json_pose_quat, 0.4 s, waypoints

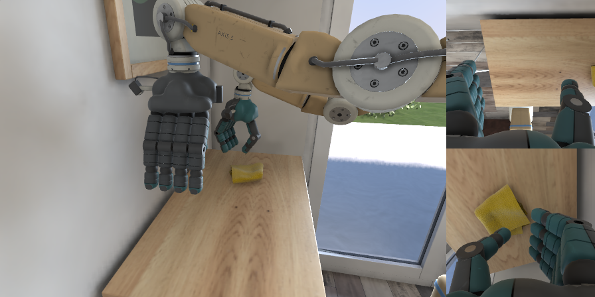R 639 -431 1068, 7 -2 -100, 95 -29 8, 38, tips 0 -33 181, 43 30 184, 14 30 184, -14 30 184, -43 30 184. L 680 -7 1196, 0 0 -100, 0 -100 0, 156, tips 0 97 180, 43 -93 183, 14 -93 183, -14 -93 183, -43 -93 183. Camera 506 472 1423, 19 -91 -38, -98 -20 0
{"right": {"position": [0.639, -0.431, 1.068], "rotation": [0.028, 0.803, 0.595, 0.025], "gripper": 0.038, "thumb": [0.000, -0.033, 0.181], "index": [0.043, 0.030, 0.184], "middle": [0.014, 0.030, 0.184], "ring": [-0.014, 0.030, 0.184], "little": [-0.043, 0.030, 0.184]}, "left": {"position": [0.680, -0.007, 1.196], "rotation": [0.002, -1.000, -0.001, 0.002], "gripper": 0.156, "thumb": [0.000, 0.097, 0.180], "index": [0.043, -0.093, 0.183], "middle": [0.014, -0.093, 0.183], "ring": [-0.014, -0.093, 0.183], "little": [-0.043, -0.093, 0.183]}}

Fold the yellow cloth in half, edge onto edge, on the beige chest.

{"right": {"position": [0.624, -0.439, 1.045], "rotation": [-0.018, 0.931, 0.365, 0.021], "gripper": 0.042, "thumb": [0.000, -0.035, 0.181], "index": [0.043, 0.031, 0.184], "middle": [0.014, 0.032, 0.184], "ring": [-0.014, 0.032, 0.184], "little": [-0.043, 0.031, 0.184]}, "left": {"position": [0.681, -0.007, 1.196], "rotation": [0.001, -1.000, 0.000, 0.001]}}
